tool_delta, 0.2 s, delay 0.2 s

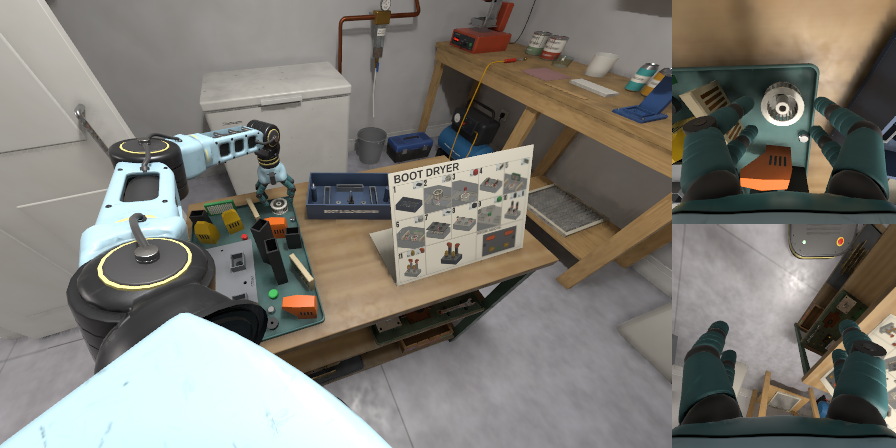R 414 290 -9, 0 100 0, -74 0 67, 112, tips 19 -66 131, 19 66 131, -19 66 131, -19 -66 131. L -193 543 604, 0 100 0, 97 0 26, 61, tips 19 39 131, 19 -39 131, -19 -39 131, -19 39 131. Base. Head 42 48. Camera 603, 0 75 67, 100 0 0

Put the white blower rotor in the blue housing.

R500500500500500500500 L499498529500500500499t500500500i500501500m500501500r500499500 B500500500
